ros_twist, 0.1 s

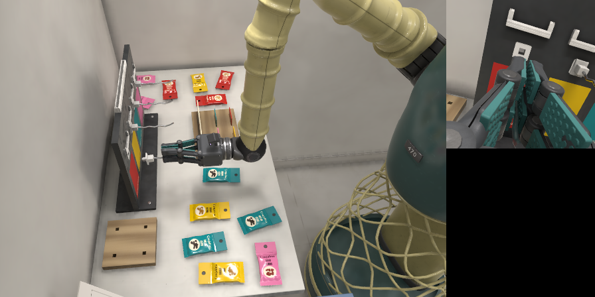R 795 -225 190, 98 -18 0, -18 -98 -1, 3. Base. Camera 836 439 951, -19 -63 -75, -96 28 0

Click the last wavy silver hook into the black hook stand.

twist: {linear: {x: 0.033, y: -0.003, z: 0.051}, angular: {x: 0.00, y: 0.00, z: 0.00}}
gripper: {position: 0.000}
cmd_vel: {linear: {x: 0.000, y: 0.000}, angular: {z: 0.00}}
